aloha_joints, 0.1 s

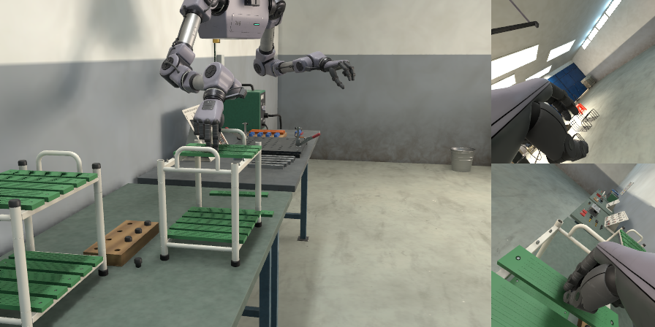R joints 7 37 77 4 -67 63, 464 -628 289, 0 0 -100, 46 -89 0, 0, tips 14 38 125, 21 52 126, 5 51 125, -11 40 66, -27 37 60. L joints -36 27 136 7 -21 12, 394 283 432, 62 -12 -78, -74 24 -63, 43, tips 15 -18 124, 23 -76 126, 5 -75 126, -11 -40 66, -27 -38 60. Torso joints 758. Base. Camera 1444 -1697 556, -62 76 -21, 78 63 0
[-0.632, 0.479, 2.380, 0.117, -0.368, 0.208, 0.45, 0.015, -0.018, 0.124, 0.023, -0.076, 0.126, 0.005, -0.075, 0.126, -0.011, -0.040, 0.066, -0.027, -0.038, 0.060, 0.123, 0.644, 1.347, 0.076, -1.167, 1.095, 0.00, 0.014, 0.038, 0.125, 0.021, 0.052, 0.126, 0.005, 0.051, 0.125, -0.011, 0.040, 0.066, -0.027, 0.037, 0.060, 0.758, 0.000, 0.000, 0.000]

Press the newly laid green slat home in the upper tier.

[-0.638, 0.490, 2.380, 0.098, -0.363, 0.234, 0.44, 0.015, -0.018, 0.124, 0.023, -0.076, 0.126, 0.005, -0.075, 0.126, -0.012, -0.040, 0.065, -0.027, -0.038, 0.059, 0.117, 0.635, 1.337, 0.069, -1.161, 1.097, 0.00, 0.015, 0.049, 0.122, 0.020, 0.047, 0.124, 0.005, 0.047, 0.123, -0.011, 0.040, 0.065, -0.027, 0.037, 0.060, 0.757, 0.000, 0.000, 0.000]
